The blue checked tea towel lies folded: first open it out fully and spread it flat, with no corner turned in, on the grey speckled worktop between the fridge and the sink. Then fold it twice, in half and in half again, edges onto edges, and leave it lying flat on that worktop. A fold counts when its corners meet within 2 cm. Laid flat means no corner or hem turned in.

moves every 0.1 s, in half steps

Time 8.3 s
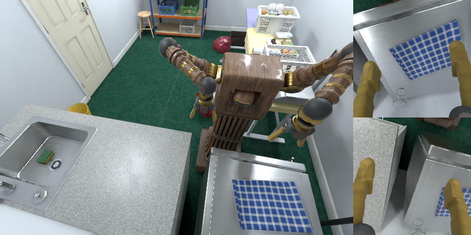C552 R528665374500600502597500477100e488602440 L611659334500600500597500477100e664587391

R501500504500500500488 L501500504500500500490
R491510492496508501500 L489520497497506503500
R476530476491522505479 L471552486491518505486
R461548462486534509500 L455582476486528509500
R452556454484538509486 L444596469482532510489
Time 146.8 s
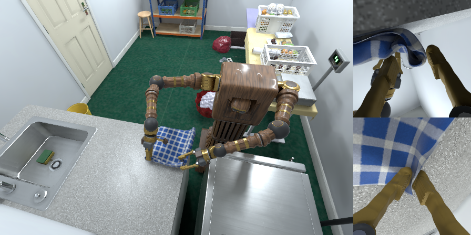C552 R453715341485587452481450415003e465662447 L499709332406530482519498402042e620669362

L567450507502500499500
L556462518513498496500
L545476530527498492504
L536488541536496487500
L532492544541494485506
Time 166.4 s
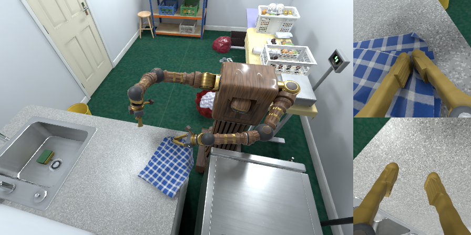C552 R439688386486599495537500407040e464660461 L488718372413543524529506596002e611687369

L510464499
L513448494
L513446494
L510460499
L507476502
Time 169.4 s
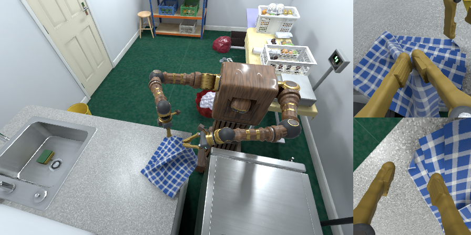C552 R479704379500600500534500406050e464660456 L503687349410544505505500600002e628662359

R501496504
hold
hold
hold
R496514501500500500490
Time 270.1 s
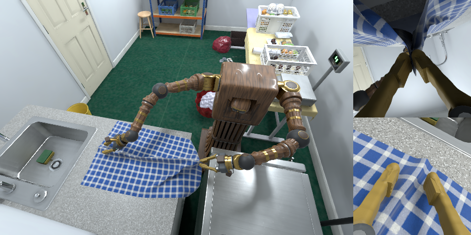C552 R384716359414550491490500600032e472660426 L523701328410541513484496401003e643677353

R505510509498502501489
hold
R505496509498502501490
R505496509498502501490
R505494509496502501494
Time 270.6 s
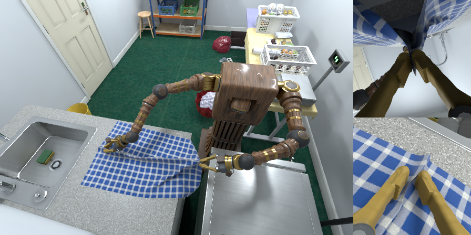C552 R384718359414550491491502600011e472661425 L523701328410541513484496401003e643677353

R505494511496502501494
hold
R505494509498502499500
R505494509498502499500
hold
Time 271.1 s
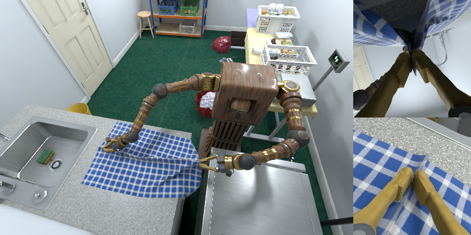C552 R384718359414550491492504600002e472661426 L523701328410541513484496401003e643677353

hold
hold
hold
hold
hold
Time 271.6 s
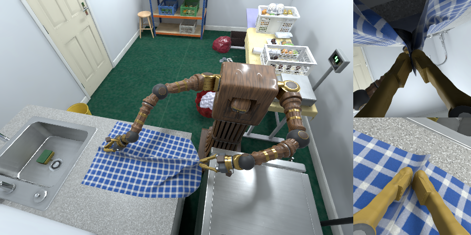C552 R384718359414550491492504600002e472661426 L523701328410541513484496401003e643677353

hold
hold
hold
hold
R499462509502498506500e509514483 L501480504500498500500
R495428510501494510500e506494494 L501466502502496501500
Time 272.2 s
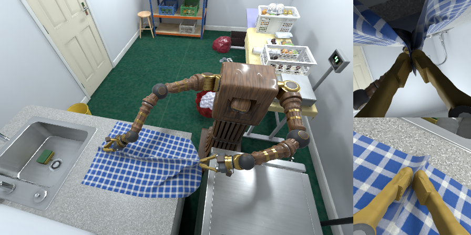C552 R384715359413549491492504600002e471660426 L523700327409541513485496401003e643677353

R491402511502490512500e504482499 L499452502503494503500
R490394514504488513500e506476498 L499450504504492505500
R489394512504488513500e507478496 L499450502504492505500
R488392510504488513500e508480493 L498448501504492505500
R489388512500488515500 L496434501504492505500
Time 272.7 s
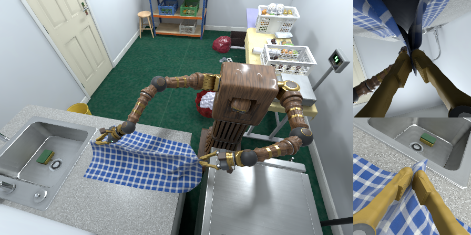C552 R381696359411542485483501599002e470653434 L522691327408538510489499401003e644671353

R488382510499488517500 L492416500502490506500
R489378512497488518500 L488404502500490506500
R489376512495490518500 L486398502500492508500
R489376512495490518500 L488398502500492508500
R488382510495490518500e513486479 L486402502500492508500
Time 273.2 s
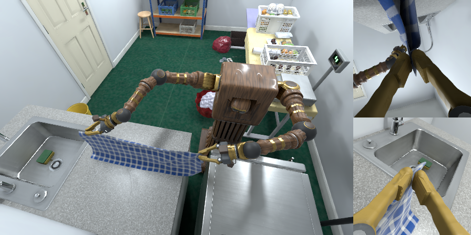C552 R378669359408530475474501597002e470646440 L519670326406533504496500400003e642661354

R482408510496488516500 L480422504498492507500
R474438512496488514500 L473446506499492504500
R468462512496488514500 L465464509499492504500
R468470512496490514500 L465472509
R481480512 L477480507499496502500
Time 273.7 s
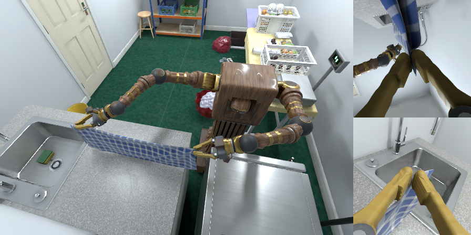C552 R371657360408520467466501594002e470646442 L512660326405530500500500400003e636655357

R493488511499496504500
hold
hold
hold
L502496508
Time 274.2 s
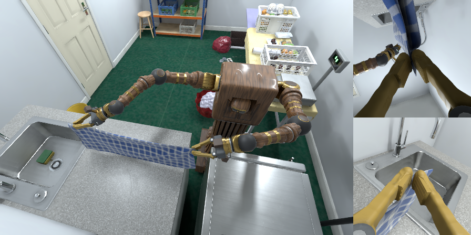C552 R370657360408519465465500594002e470646441 L511660326404530499501500400003e634654358

hold
hold
hold
hold
hold
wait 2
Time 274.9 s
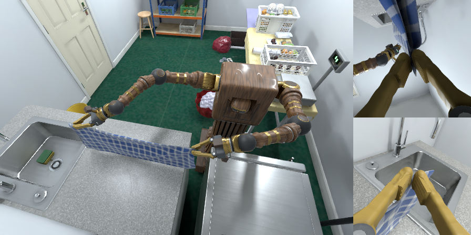C552 R370657360408519465465500594002e470646441 L511660326404530499501500400003e634654358

hold
hold
hold
hold
hold
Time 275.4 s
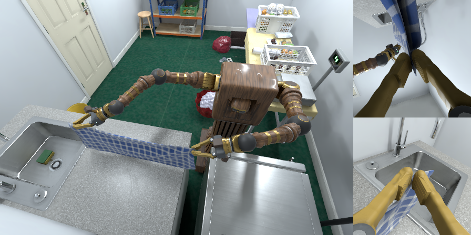C552 R370657360408519465465500594002e470646441 L511660326404530499501500400003e634654358

hold
hold
hold
hold
hold
hold
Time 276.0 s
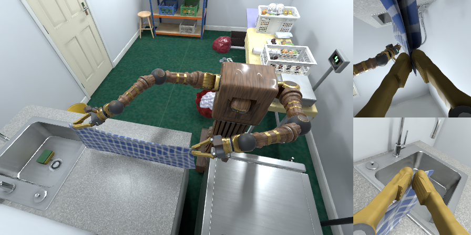C552 R370657360408519465465500594002e470646441 L511660326404530499501500400003e634654358

hold
hold
hold
hold
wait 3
R509502508501502498500 L508502506500496492500
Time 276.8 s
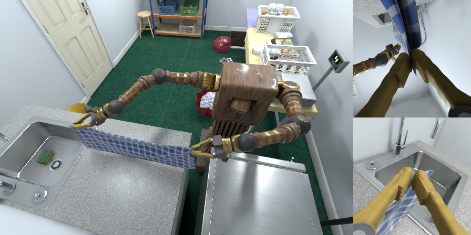C552 R370657360408519465465500594002e470646441 L511660326405530499501500400003e634654358

R511506507503502495500 L512506507501494483500
R512508505504504493500 L516508505501490475500
R512510507503504491500 L518510505502490472500
R512510505503504491500 L518510505500490473500
R511510507503504491500 L516510504501492475500
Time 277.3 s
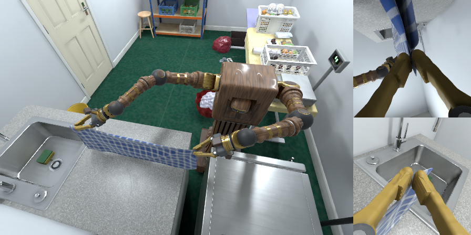C552 R371659359409524468467500594002e471645439 L513662325410544495506501400003e633647361

L514506504500494481500
R509502510 L510502505
R507500510
hold
hold
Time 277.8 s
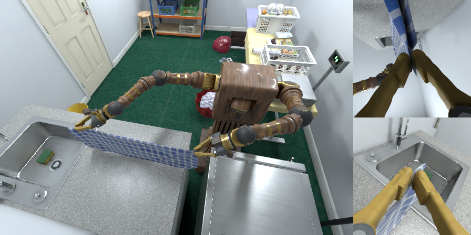C552 R371659358409527469468500595002e471645438 L514663325415551493509500400003e631644363

hold
hold
hold
hold
hold
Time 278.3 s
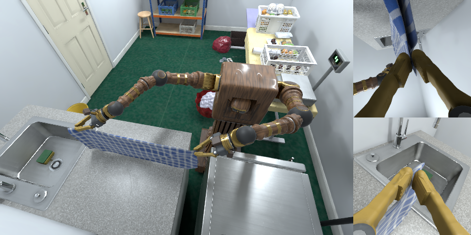C552 R371659358409527469468500595002e471645438 L514663325414551493509500400003e631644363

hold
hold
hold
hold
hold
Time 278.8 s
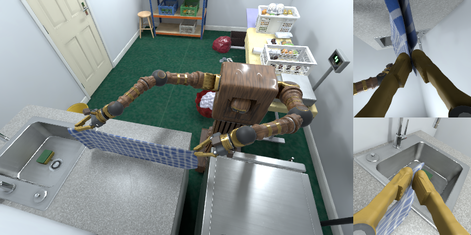C552 R371659358409527469468500595002e471645438 L514663325414551493509500400003e631644363

hold
hold
hold
hold
hold
hold
